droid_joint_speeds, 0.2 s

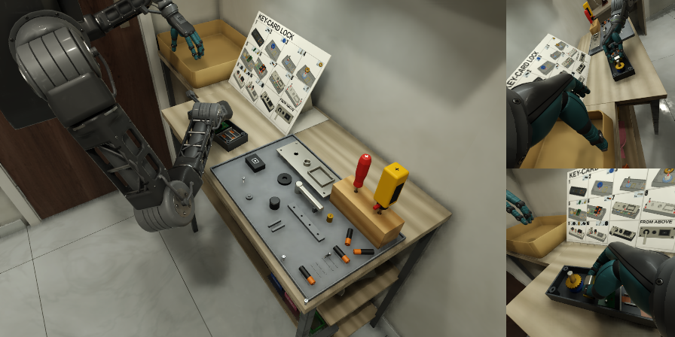R joints 11 27 -50 106 25 -38 58, 429 49 50, -10 67 -74, 99 15 0, 11, tips 15 29 124, 15 65 126, 7 45 63, -10 42 56. L joints 8 42 2 103 74 -87 -53, 474 335 153, 0 -1 -100, -42 91 -1, 96, tips 15 12 123, 21 -106 124, 4 -106 125, -13 -107 122. Torso joints 418. Base. Camera 33 -870 783, 37 60 -71, 85 -53 -1

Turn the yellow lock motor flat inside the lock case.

[-0.12, -0.04, 0.04, -0.13, -0.02, 0.35, 0.02, 1.00, 0.000, 0.000, 0.000, 0.000, 0.000, 0.000, 0.000, 0.000, 0.000, 0.000, 0.000, 0.000, 0.00, 0.00, 0.00, 0.00, 0.00, 0.00, 0.00, 0.00, 0.000, 0.000, 0.000, 0.000, 0.000, 0.000, 0.000, 0.000, 0.000, 0.000, 0.000, 0.000, 0.000, 0.000, 0.000, 0.00]
